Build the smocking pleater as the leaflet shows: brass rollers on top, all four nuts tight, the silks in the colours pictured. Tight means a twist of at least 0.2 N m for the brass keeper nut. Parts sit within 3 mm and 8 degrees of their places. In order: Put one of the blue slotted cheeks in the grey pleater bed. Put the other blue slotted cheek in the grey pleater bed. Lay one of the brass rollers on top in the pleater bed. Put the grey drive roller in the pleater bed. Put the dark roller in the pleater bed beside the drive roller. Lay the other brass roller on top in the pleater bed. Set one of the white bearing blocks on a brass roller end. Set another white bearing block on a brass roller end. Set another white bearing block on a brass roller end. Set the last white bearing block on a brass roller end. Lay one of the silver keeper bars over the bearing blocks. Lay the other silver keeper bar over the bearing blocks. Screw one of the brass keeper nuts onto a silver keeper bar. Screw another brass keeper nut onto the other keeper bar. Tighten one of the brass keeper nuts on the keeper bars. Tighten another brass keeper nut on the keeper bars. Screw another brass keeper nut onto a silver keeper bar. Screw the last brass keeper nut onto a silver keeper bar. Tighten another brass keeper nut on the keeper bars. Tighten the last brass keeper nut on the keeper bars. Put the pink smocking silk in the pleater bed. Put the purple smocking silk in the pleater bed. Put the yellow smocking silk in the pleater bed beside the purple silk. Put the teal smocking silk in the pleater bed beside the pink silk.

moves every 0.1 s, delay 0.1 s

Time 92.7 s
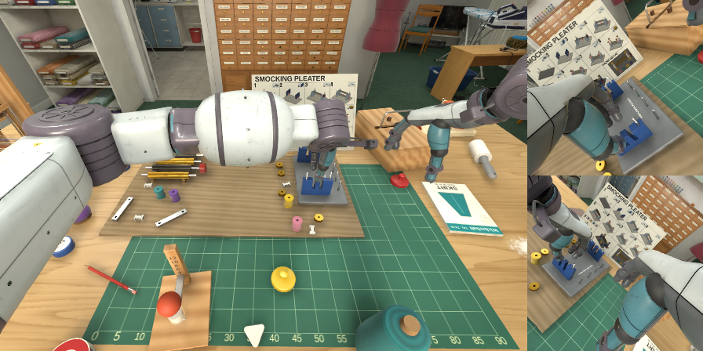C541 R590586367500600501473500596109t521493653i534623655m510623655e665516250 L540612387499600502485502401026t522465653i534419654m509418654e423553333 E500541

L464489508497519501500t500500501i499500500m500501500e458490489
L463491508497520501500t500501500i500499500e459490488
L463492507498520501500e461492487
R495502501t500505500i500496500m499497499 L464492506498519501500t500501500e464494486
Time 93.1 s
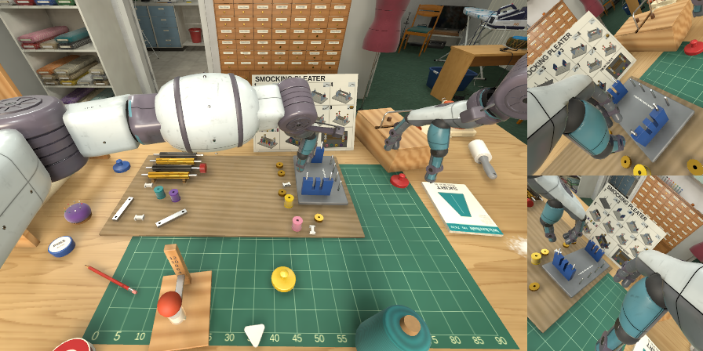C541 R590586367500600501473500596109t521493653i534623655m510623655e665516250 L527606390497600500461499408024t521464653i533420655m509419654e408549330 E500541

R486503503501501500500t500508500i500493500m499494499e498501509 L465490507498519501500
R473506506t500511500i500491500m500491500e495505520 L464491508498519501500
R461510508502502500500t500511500i500490500m500490500e492510529 L463494508497520502500
R452510511503502500500t500511500i500490500m500489500e487505537 L463492508497520502500
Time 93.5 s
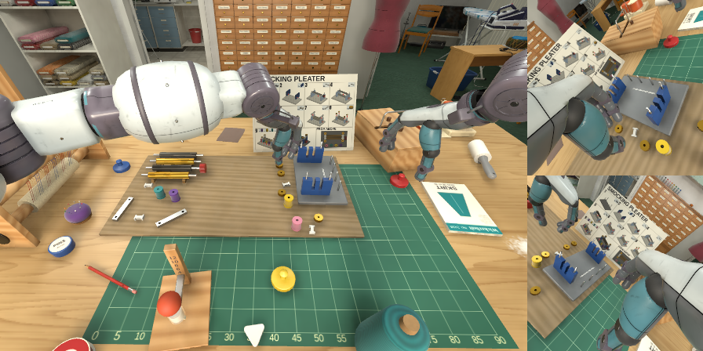C541 R584588368500600501474499596094t521501653i533615655m509617654e664517254 L513603393495600499438496422026t521465653i534419655m509419655e394546325 E500541

R447514511503503501500t500511500i500489500m500489500e481496542 L463492507497520502500
R444513512503503501500t500511500i500489500m500489500 L464491507498519501500
R444513511503502500500t500510500i500489500m500489500 L464493506497519501500
R444511512504502500500t500509500i500489500m500489500e471494547 L463491507498519501500
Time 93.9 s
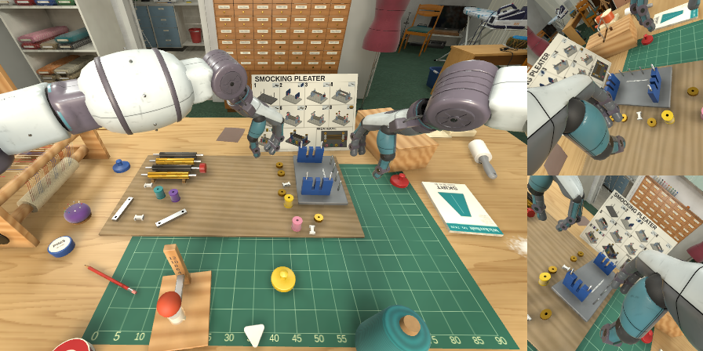C541 R564592372500600504477496597067t521515653i533602655m509603654e657515271 L498599395491600499419492442026t521465653i534419655m509419655e386545320 E500541

R445512512504502501500t500509500i500489500m500489500e467494547 L463491507498519502500
R444512512503503501500t500509500i500489500m500489500e464495548 L464492506498519502500
R445513511503503501500t500509500i500493500m500489500e461499547 L465494506497519502500e496503498
R444513511503503500500t500509500i500495500m500495500e459503545 L464493506497520502500e498499499
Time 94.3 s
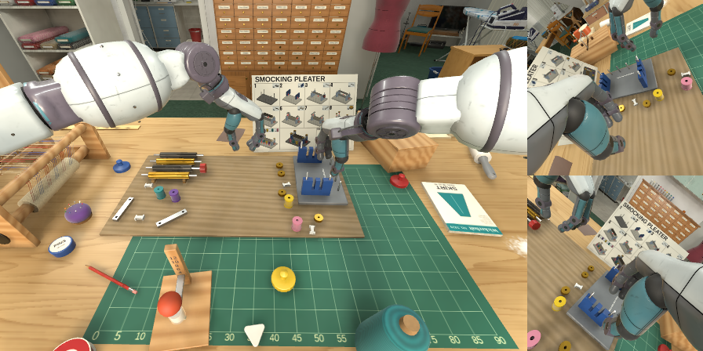C541 R541597377500600509481491598042t521526653i533588655m509589654e643513290 L484596398489599499406490466026t521465653i534419655m509419655e381546317 E500541

R444510512504502500500t500503500i500496500m500496500e456503543 L465490507499520503500
R445512511504502501500t500503500e456505540 L465491506499519503500
R445513511504502501500m500498500e454508538 L465492505500519503500
R445513511503503501500t501508498i500496499m500496499e450511537 L464491506500519503500
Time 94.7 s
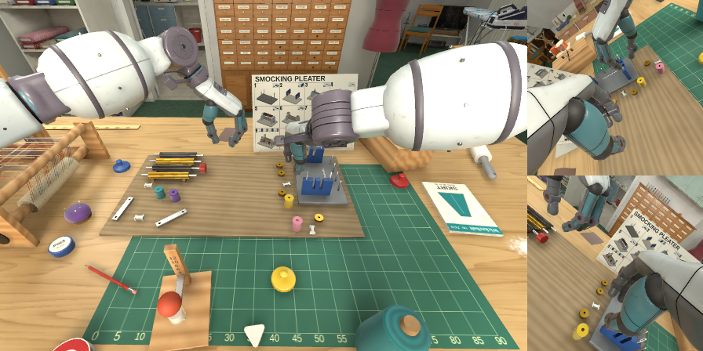C541 R519602382500599513484487598029t521533653i533582655m509582654e626514308 L469593400486599501401487493026t521465653i534419655m509419655e380545316 E500541

R444513512503503500500t501500500i500499500m501500500e447510535 L464490506501519503500
R444513512504502500500t500499500m500501500e446512532 L464492506500519503500
R444512512504502500500t500497501e447512528 L464492506500520504500
R445512512504502501500i500501500e445513525 L464492506501520504500
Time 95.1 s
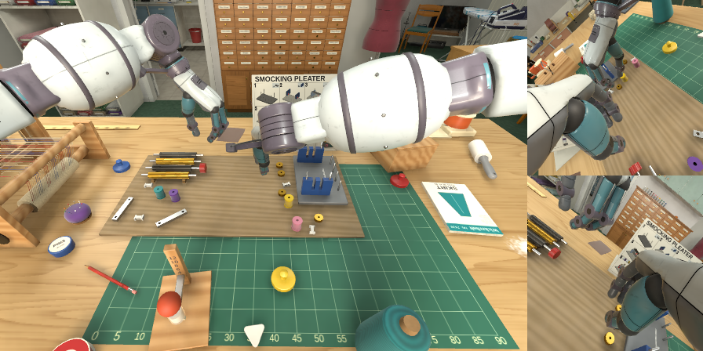C541 R496607387500599517488483598025t522535653i533580655m509581654e605518322 L455589402485599506403484520026t521465653i534419655m509419655e379544316 E500541

R445512512504503501500e445514522 L465491506501519504500
R445513511504503501500e445515519 L465492506501519503500
R444513511503502500500e444516516 L465491507501519503500
R445513512503502500500e443517513 L464492506500519504500
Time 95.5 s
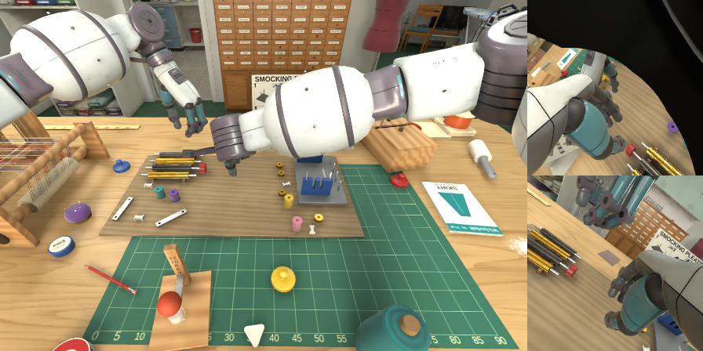C541 R474612392500598521492479597027t522534653i533581655m509582654e582523331 L440585405485598513413481545026t521465653i534419655m509419655e380541316 E500541

R445514512504503501500e443518510 L464492506500519504500
R446513512504503501500e443518507 L464492506501519504500
R446513511504502500500e442519504 L464491506501519504500
R444511511504502500500e442519501 L463491505501519504500
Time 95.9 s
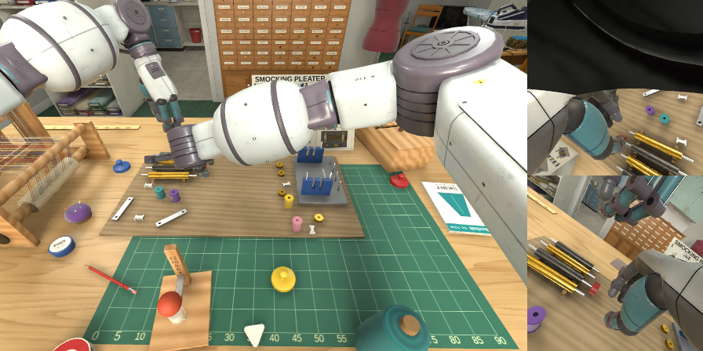C541 R452618397500597524496476597027t522534653i533581655m509582654e559530336 L426582408486597518429478566026t521465653i534419655m509419655e382538317 E500541

R443512511504502501500e444530498 L464492505501519504500
R446512511504503501500e452547496 L465493505501518504500e502484499
R452512511504502501500e459557492 L468492505501517504500e501479499
R462511510503502501500e467554490 L474494504501514503500e500481499
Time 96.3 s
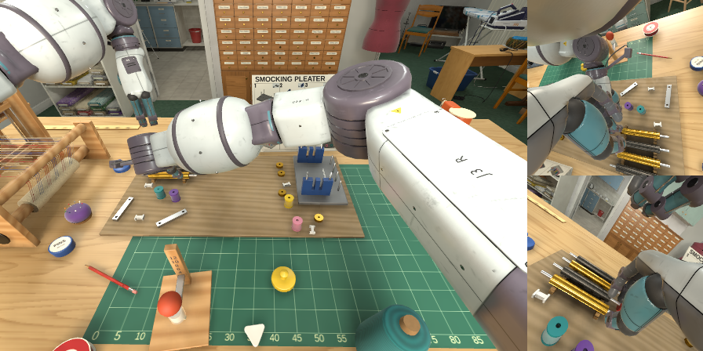C541 R429622402501596528499472596027t522534653i533581655m509582654e537542335 L412579410489597523450474582026t521465653i534419655m509419655e383533318 E500541

R472507508503501501500e474541490 L482495503501510502500e500485500
R484504505e484526493 L489496502500506502500e501490500
R494502503502500500500e494513497 L495498500
R500500502
